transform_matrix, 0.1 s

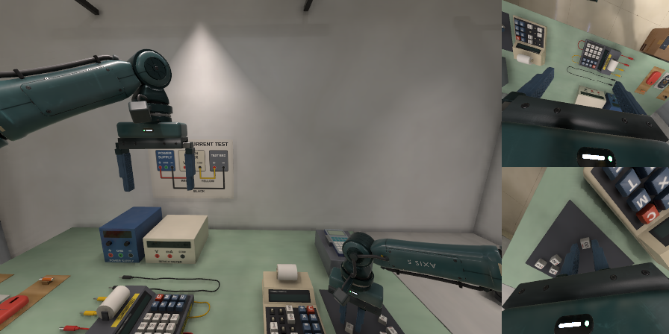R 491 -281 32, 0 0 -100, 63 78 0, 24. L 485 159 407, 0 0 -100, 0 100 0, 110. Base. Camera 122 -5 513, 98 -5 -20, -5 -100 0
right matrix: -0.778 0.628 -0.001 0.491 0.628 0.778 -0.004 -0.281 -0.001 -0.003 -1.000 0.032; gripper: 0.024
left matrix: -1.000 -0.002 -0.001 0.485 -0.002 1.000 -0.001 0.159 0.001 -0.001 -1.000 0.407; gripper: 0.110
base: 0.000 0.000 0.000

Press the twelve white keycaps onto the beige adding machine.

right matrix: -0.779 0.627 -0.001 0.491 0.627 0.779 -0.004 -0.281 -0.002 -0.004 -1.000 0.026
